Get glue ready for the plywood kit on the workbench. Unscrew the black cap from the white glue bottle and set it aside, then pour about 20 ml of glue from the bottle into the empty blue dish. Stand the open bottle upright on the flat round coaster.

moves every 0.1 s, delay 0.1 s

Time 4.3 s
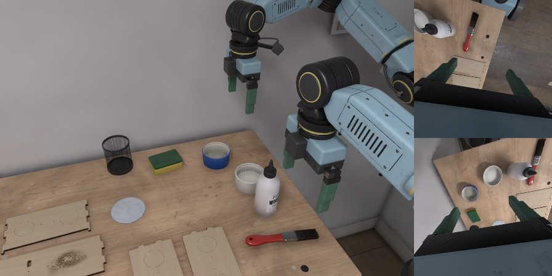C536 R522614451501600500530500405110e584552491 L544612368499600500530500405110e585575308

hold
R501502499499499502500 L500500501500502500500
R503505498498497504500 L500500502500504500494e501495501
R505509496497494508500 L499500504500507500500
R506512494496491511500 L499500506500510500496
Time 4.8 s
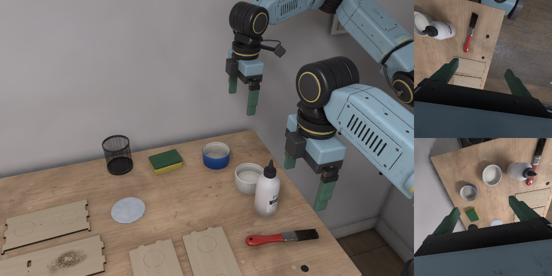C536 R523616450496600499533500406110e585554493 L544612369499600500527500404104e585574308

R507514492495489513500 L498501507500512500500
R508514492494489513500 L498501508500512500496
R508514492493490513500 L499500508500512500500
R508515491492490512500 L499500507500512500496
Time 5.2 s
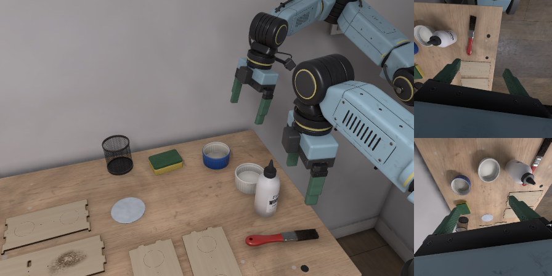C536 R526622447479597489547500412110e592564502 L543613372500600500510500400096e585574311

R509516490492489512500 L498500507500512500500
R508515490493489511500e506595509 L498500507500511500500
R508515489492490511500e508594497 L498500507500511500496
R509517491491490510500 L499501506500511500500
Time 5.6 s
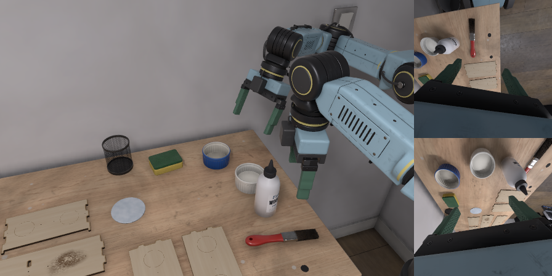C536 R529628442465590473561500421110e596596510 L543613375500600499492499400088e584574314

R510517491491490510500 L499501506500512500496
R510517491491490511500 L499500507500512500500
R509517491490490510500 L498500507500512500496
R510518491489490509500 L498500507500512501500
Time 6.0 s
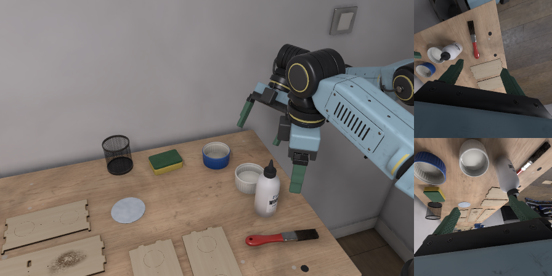C536 R534635438457579456572500431110e605626505 L542613378500600499475499403080e584574318

R511518490489489509500 L498500507500512501496
R511518490489489509500 L499500507500512500500
R511518491488490509500 L499501507500512500496
R511519491488490508500 L498501507500512500500
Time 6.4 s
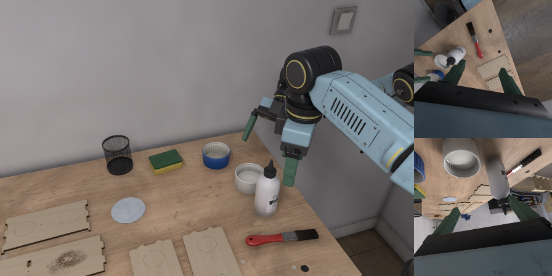C536 R538643434456564437582500443110e619643497 L542613381499600499458499409072e584574321

R512520490488490507500 L498500507500512500496
R511520491488490507500 L498500507500512500500
R511518492488490506500 L498500506500511500500
R509514494490492504500 L499501505500508500500
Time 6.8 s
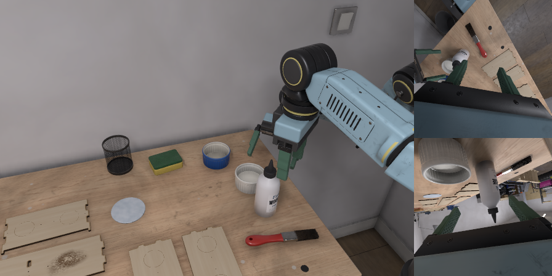C536 R543651430461546420590500456110e631653488 L541613384499600499442499418068e584575324

R506509496494495503500 L500500504500505500500
hold
L500500500500501500503
hold
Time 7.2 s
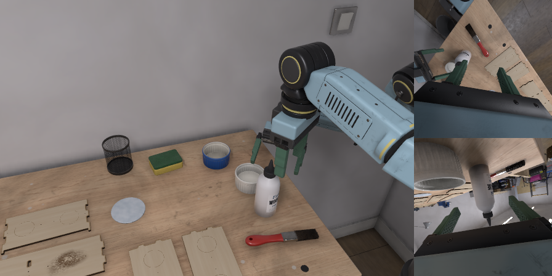C536 R545654429465538415592500462110e635656484 L541613385500600499437499422068e584575326

hold
L500500500500499500495
hold
hold
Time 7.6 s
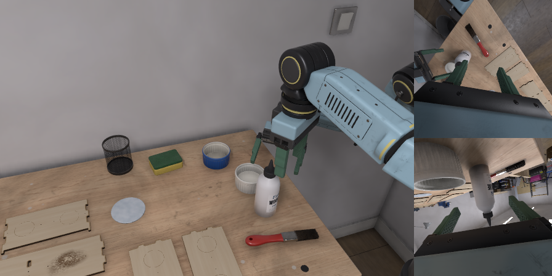C536 R545654429465538415592500462110e635656484 L541613385500600499437499422066e584575326

R497505492
R494510483500500500494
R491515473
R490518468500500500495
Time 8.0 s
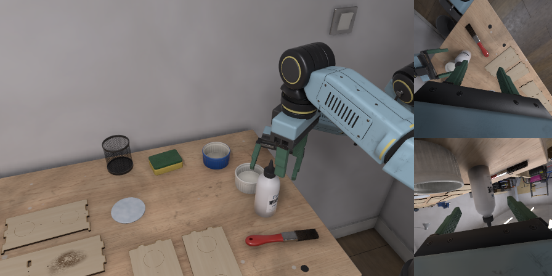C536 R544657424465538415592500462104e634657483 L541613385500600499437499422066e584575326

R489516468
R490513472500500500495
R492508479
R495504486
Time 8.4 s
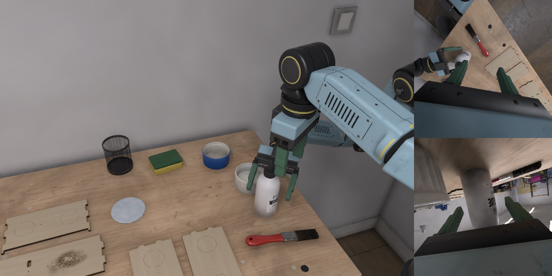C536 R539664411465538415593500462094e629661477 L541613385500600499437499422066e584575326

R497502493
hold
hold
R500500500500500500495
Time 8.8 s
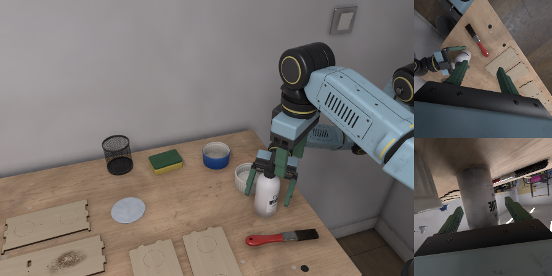C536 R538664408465538415592500462094e627662475 L541613385500600499437499422066e584575326

hold
hold
R500500501500500500495
hold
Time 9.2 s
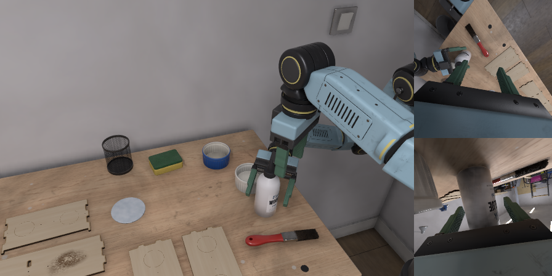C536 R538664408465538415592500462084e627662475 L541613385500600499437499422066e584575326

R500500500500500500495
hold
R500500500500500500495
hold
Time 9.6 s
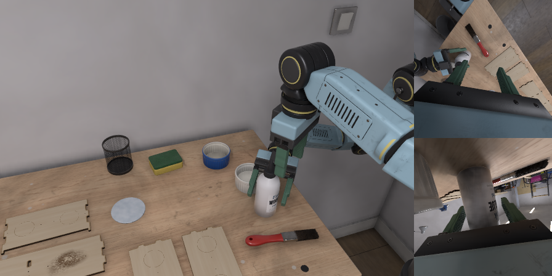C536 R538664408465538415592500462074e627662475 L541613385500600499437499422066e584575326

R500500500500500500495
hold
R500500500500500500495
hold
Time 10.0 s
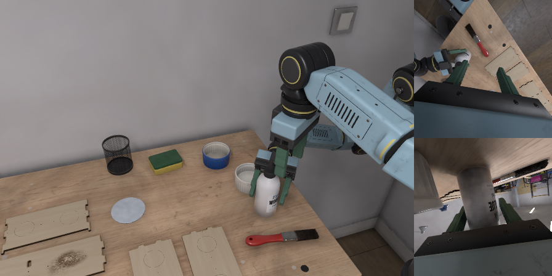C536 R538664408465538415592500462064e627662475 L541613385500600499437499422066e584575326

R500500500500500500495
hold
R500500500500500500495
hold
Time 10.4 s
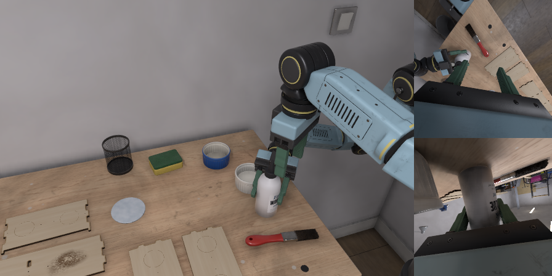C536 R538664408465538415592500462059e627662475 L541613385500600499437499422066e584575326

R500500500500500500495
R500499500500500500504
R500493500
R500484500
R500474500e492499503
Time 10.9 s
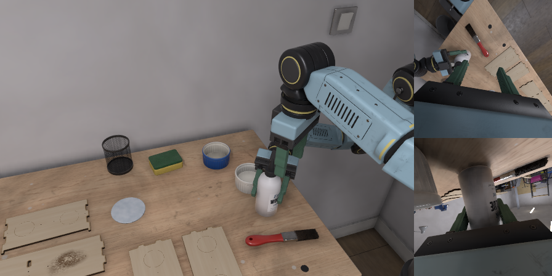C536 R538662408465539415592499462059e626662475 L541613385500600499437499422066e584575326

R500470500
R500479500
hold
L500500500
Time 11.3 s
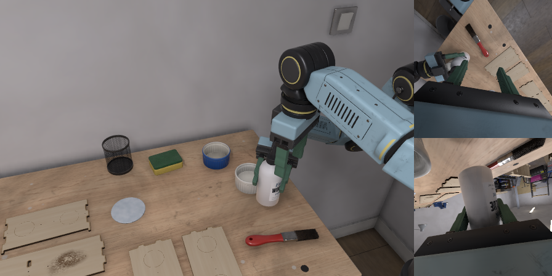C536 R538653408465539415592500462059e622661477 L541613385500600499437499422066e584575326

hold
R500500498
R501499491
R501497481
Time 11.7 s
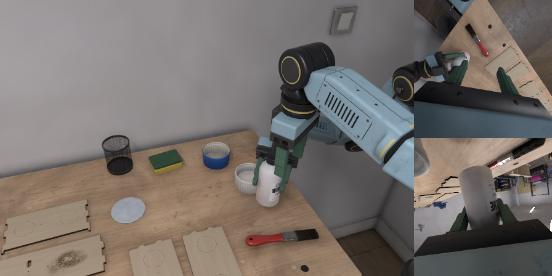C536 R538653408465539415592500462059e622661477 L541613385500600499437499422066e584575326

R501495469
R501494461
R502494458e485510476
R502494459e485511473
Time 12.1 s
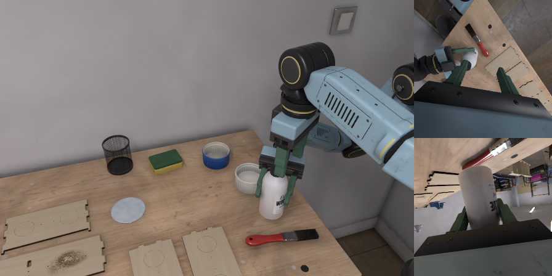C536 R538651394465539415592500462059e618663472 L541613385500600499437499422066e584575326

R502494466
R501496476
R501498487499500500500
hold
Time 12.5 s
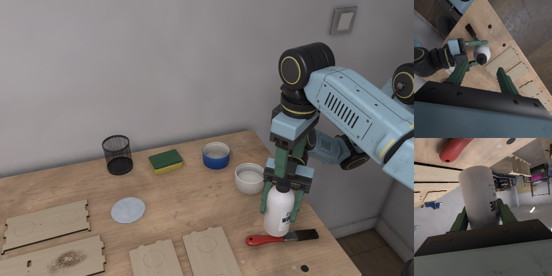C536 R539649381465538415592500462059e612667463 L541613385500600499437499422066e584575326

hold
hold
L499507500500502500495
L499515500500505500500
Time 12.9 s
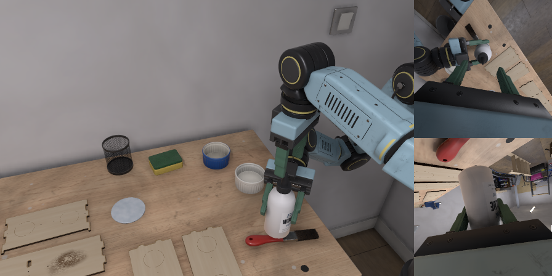C536 R539649380465538414592499462059e612667462 L541613385500600499437499422065e584575326

L499524500500507500493
L499529500501507500500
L499528501501505500500
L499523501500503500500
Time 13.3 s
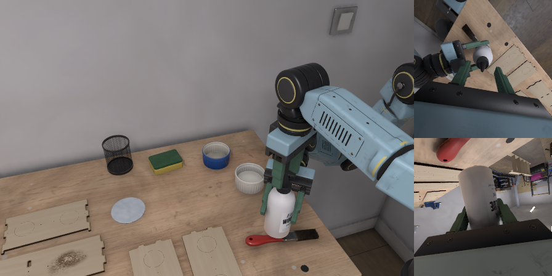C536 R539650380465538414592499462059e612667462 L540624385500600500430500429054e583580325

R500499500 L500516501
L501510500
L500505499500500500503
hold
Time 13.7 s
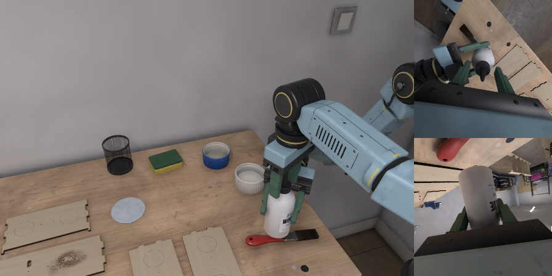C536 R539649380465538414592499462059e612667462 L540630385500600500429499430054e582584324

L500500500500500500495
hold
L500500500500500500493
L500500500500500500493
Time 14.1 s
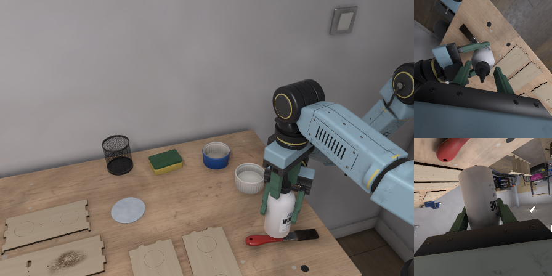C536 R539649380465538414592499462059e612667462 L540630385500600500429499430049e582584324

L500500500500500500493
L500500501500500500493
L500500500500500500493
L500500500500500500493
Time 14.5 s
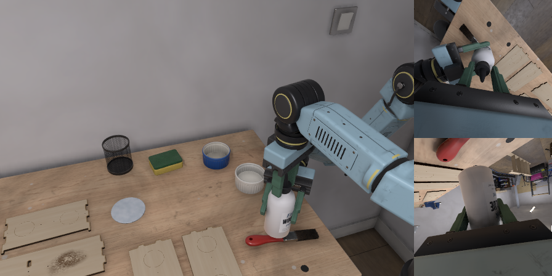C536 R539649380465538414592499462059e612667462 L540630385500600500429500430035e582584324

L500500500500500500493
L500499500500500500493
hold
L500500500500498501493
L500500500500488500500
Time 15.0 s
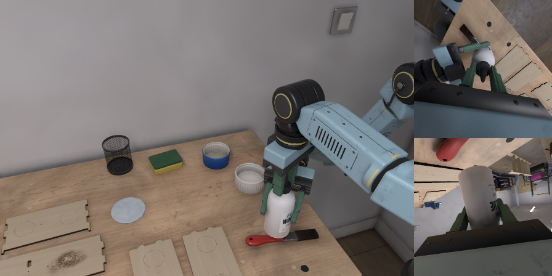C536 R539649380465538414592499462059e612667462 L540630385500600500429500430030e582584324

L499500499500474500500
L499499500500460500500
L499500500500451500500
L500500500500448500500
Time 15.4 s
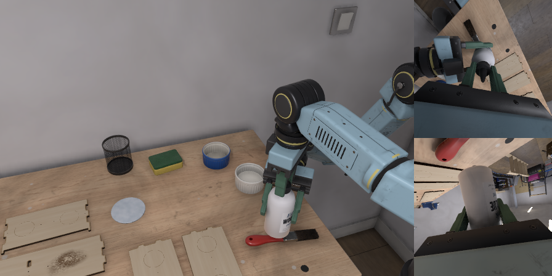C536 R539649380467538414593499464059e611667462 L540630385500600500454500411030e582584324

L500500500500448500500
L500499500500448500500
L500499500500449500500
L500499500500449500500
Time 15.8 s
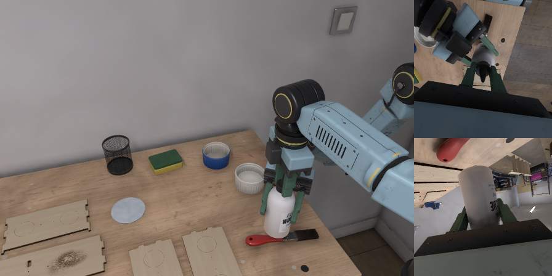C536 R539649380465538414592499462059e612667462 L540630385500600500529500404030e582583324

L500500500500449500500
L500500500500449500500
L500500500500449500500
L500499500500449500500
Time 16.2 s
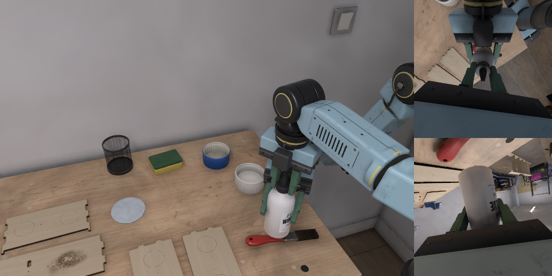C536 R539649380465538414592499462059e612667462 L540630385499600499586500450030e583582324

L500499500500449500500
L500500501500449500500
L500500501501449500500
L500500501501449500500
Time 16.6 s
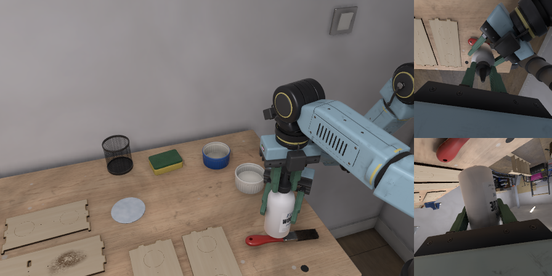C536 R539649380465538415592499462059e612667462 L540630385500600499597501522030e583581324

L500500500500449500500
L500500500500449500500
L500500500500449500500
L499500500500449501500
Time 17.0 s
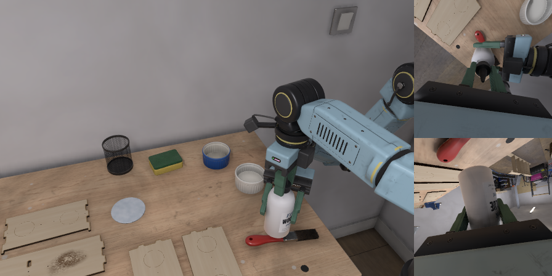C536 R539650380465538415592499462059e612667462 L540630385500600499556501583030e583580324

L499499500500449501500
L499500500501449500500
L499500500501449500500
L499500500500449501500
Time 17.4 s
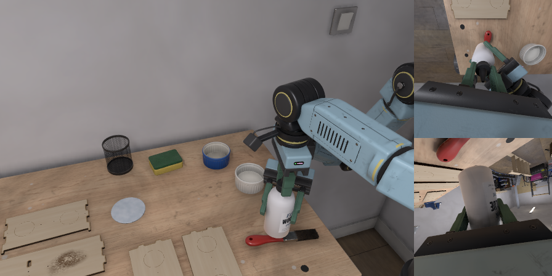C536 R539650380465538415592499462059e612667462 L540630385500600499484501599030e583579324

L500500500500449501500e500500498
L500500500500449501500
L499500500500449500500
L499500500500449500500
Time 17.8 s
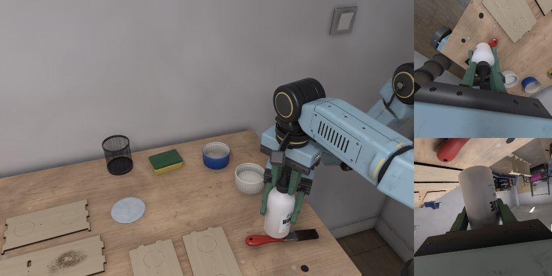C536 R539650380465538415592500462059e612667462 L540630385499600500421500561030e583578324

L500500500500450500500
L500500500500457500500
L500500500500467500500
L500498500500482500500
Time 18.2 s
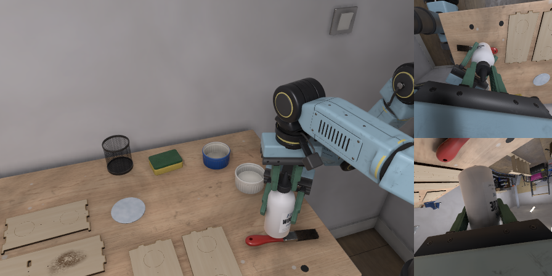C536 R539649380465538414592499462059e612667462 L540630385500600500400500495030e583577324

L500495500
L500496500500499500500
hold
hold
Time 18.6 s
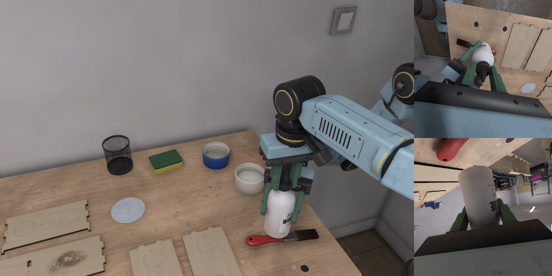C536 R539649380465538414592499462059e612667462 L540628385499600500402499478030e584576324

L500495500500502500500
L501491499500504500500
L501494494500508500500
R499500502 L501503488500512500500
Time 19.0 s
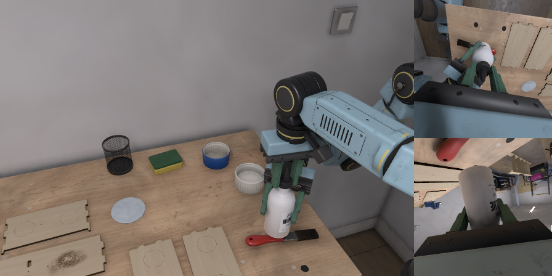C536 R539649380465538414592499462059e612667462 L540626385499600500402499482030e584575324

R496499511500502498500 L501520480500514500500
R493497522499503496500 L501535475500516500500
R488491537496505495500 L503546472499516499500
R480486550492509492500e505493518 L508554475497516497500
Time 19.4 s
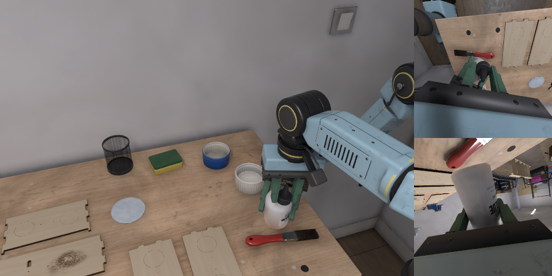C536 R539651386465541415592499462060e613666465 L538633376497600502400497503030e583578316

R477489556492512488500e505493516 L507554484497514498500
R483495553495509489500e506492517 L501544491500511500500
R484497552495509489500 L501542495500508500500
R484498552494509488500 L500542498500507500500
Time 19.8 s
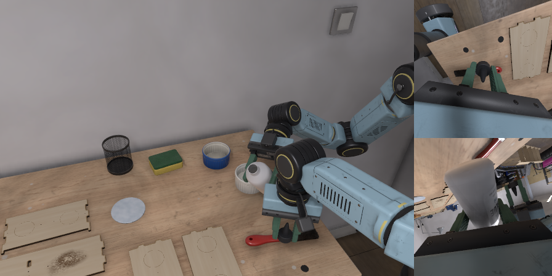C536 R530647409459538417584481450058e615663473 L541655370500600500402500522030e583588309

R484499552493510487500 L500542501500507500500
R484499551493510487500 L500540501500506500500
R485500547493510487500 L500534500500504501500
R485501545492510486500 L500527500500503501500
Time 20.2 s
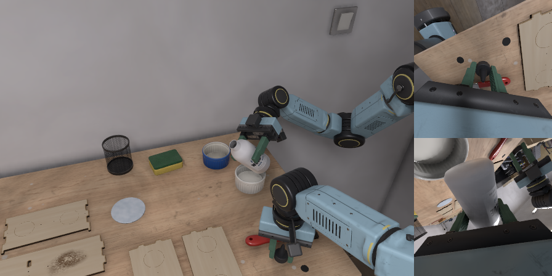C536 R524647431455538419571460441058e615659479 L541672370500600499405500531030e583598311

R486502544492510486500 L500518500
R487501542492509487500 L500510500
R490501533494507490500
R493501523496506492500
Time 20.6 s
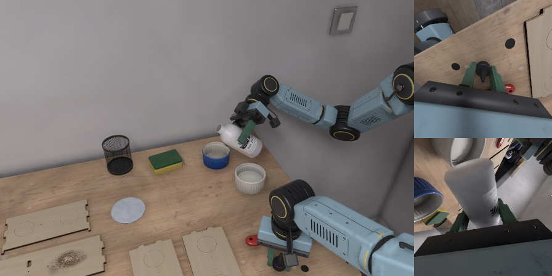C536 R518647449451538421552441439058e614655484 L540678370499600499406499533030e583603312

R496501512
R499500504499501499500
R500500499
hold
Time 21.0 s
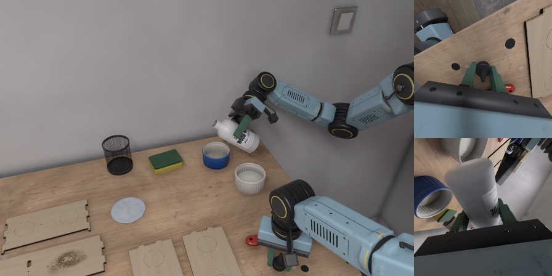C536 R517648453450538422547436439058e613653486 L540678370499600499406499533030e583603312

hold
hold
hold
L501503500501500499518
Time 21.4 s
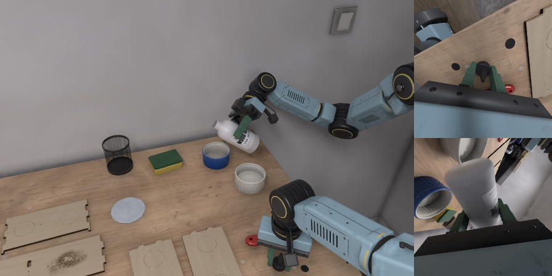C536 R517648453450538422547436439058e613654485 L540678370499600499406499533030e583603312

hold
hold
R498501501500500499500
L498503500500500500500
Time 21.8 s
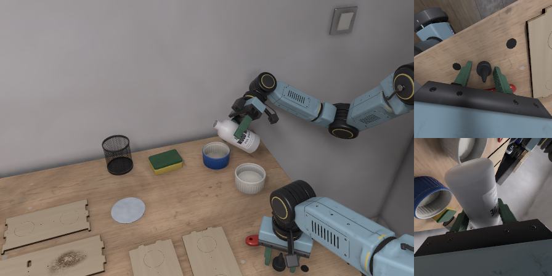C536 R517648453450538422547436439058e613654485 L541678370500600500406500533048e583603312

R500500499499501498500 L498497500
R501501498497502495500 L498487500500500500511
R502503496494504491500e502504496 L500473500
R504504495492506487500 L501460500500500500534
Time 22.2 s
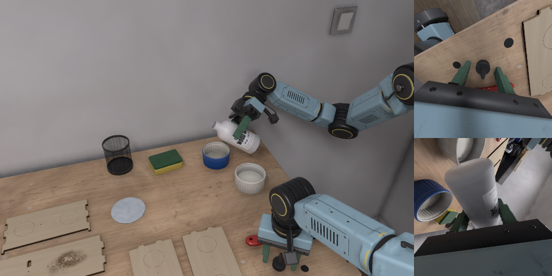C536 R517648453450538422542432440058e613654486 L540675370500600500406500533059e583602312

R503504494491507485500 L501453500
R502506495490507485500 L499449500500500500536
R501507495490507485500 L500454500
R501506495490508485500 L501464500
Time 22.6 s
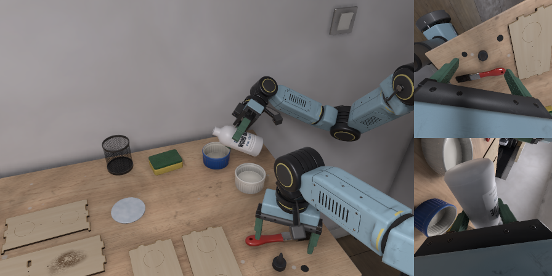C536 R518651450450538422520418447058e614655484 L540655370499600500406499533110e583591309

R500505496492507487500 L500478500
R500505497494505490500
R500504498496503494500
hold
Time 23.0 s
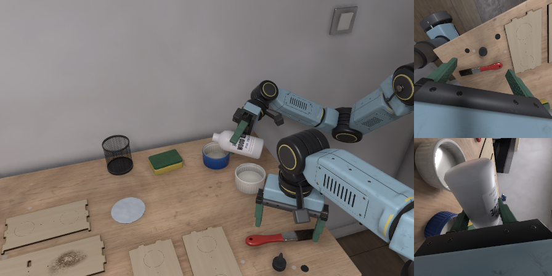C536 R518653449450539423500411455058e615656483 L541647370499600500406499533110e583586309

hold
hold
L500500500
hold
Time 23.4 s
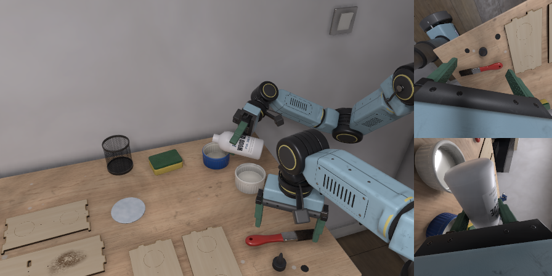C536 R518653448450538423499410456058e616656483 L541647370499600500406500533110e583586309

hold
hold
hold
hold
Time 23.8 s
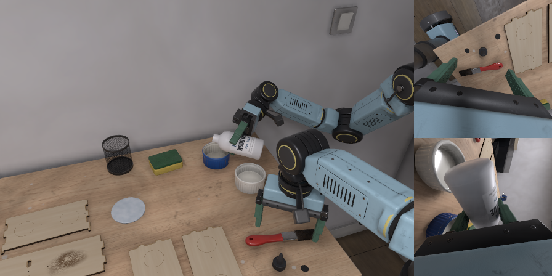C536 R518653448450538423499410456058e616656483 L541647370499600500406500533110e583586309

hold
hold
hold
hold
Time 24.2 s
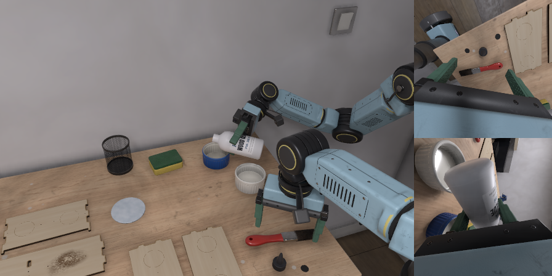C536 R518653448450538423499410456058e615656483 L541647370499600500406500533110e583586309

hold
hold
hold
hold
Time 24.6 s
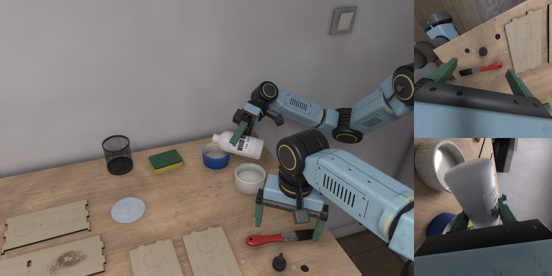C536 R518653448450538423499410456058e615656483 L541647370499600500406500533110e583586309

hold
hold
hold
hold
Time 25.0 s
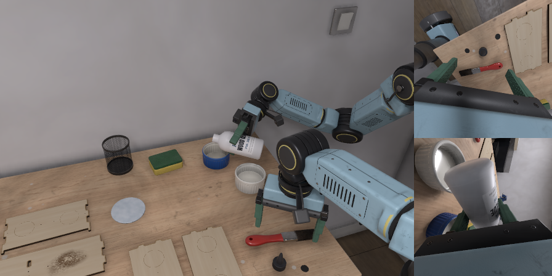C536 R518653448450538423499410456058e615656483 L541647370499600500406500533110e583586309

hold
hold
hold
hold
